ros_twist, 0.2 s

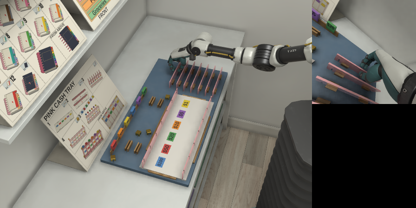R 515 -627 64, 9 -3 -99, 94 -34 10, 14, tips 15 32 124, 24 61 125, 6 61 125, -10 40 66, -21 39 59. Base. Camera 584 845 1261, 2 -71 -70, -100 0 -2

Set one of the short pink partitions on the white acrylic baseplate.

twist: {linear: {x: 0.000, y: 0.004, z: -0.039}, angular: {x: 0.00, y: 0.00, z: 0.00}}
gripper: {position: 0.014}
thumb: {thumb_x: 0.000, thumb_y: 0.000, thumb_z: 0.000}
index: {index_x: 0.000, index_y: 0.000, index_z: 0.000}
middle: {middle_x: 0.000, middle_y: 0.000, middle_z: 0.000}
ring: {ring_x: 0.000, ring_y: 0.000, ring_z: 0.000}
little: {little_x: 0.000, little_y: 0.000, little_z: 0.000}
cmd_vel: {linear: {x: 0.000, y: 0.000}, angular: {z: 0.00}}
